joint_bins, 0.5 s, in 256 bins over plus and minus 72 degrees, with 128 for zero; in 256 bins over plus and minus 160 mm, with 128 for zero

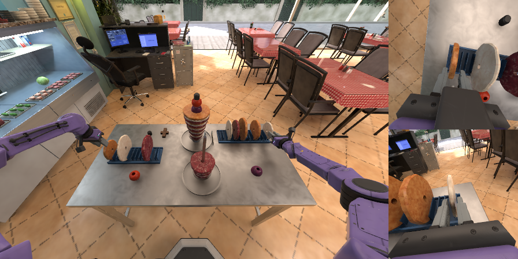R joints 69 54 75 51 75 -13 30, 725 -516 90, 93 1 -37, 1 -100 0, 21. L joints 122 59 31 74 -48 -61 18, 586 511 156, 25 0 -97, 1 -100 0, 29. Torso joints 779. Base. Head 0 45. Camera 132 0 718, 71 0 -70, 0 -100 0

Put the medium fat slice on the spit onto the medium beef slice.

129 125 124 124 125 126 135 57 128 128 128 128 128 128 128 78 128 128 128 128 128 128
